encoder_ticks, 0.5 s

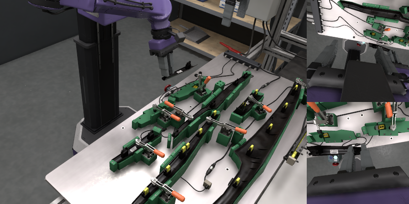R joints 118 53 59 128 57 82 52, 454 -173 113, 31 -1 -95, 0 -100 1, 18. L joints 141 -3 34 69 9 -92 61, 552 41 279, 0 0 -100, 0 -100 0, 94. Torso joints 768. Camera 940 -881 682, -46 61 -64, 76 65 7
3388,2653,2720,3506,2692,2976,2639,18,3657,2016,2434,2830,2145,996,2742,94,768

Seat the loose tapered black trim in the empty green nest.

3360,2604,2732,3483,2687,2958,2677,0,3657,2017,2434,2830,2146,996,2741,94,768
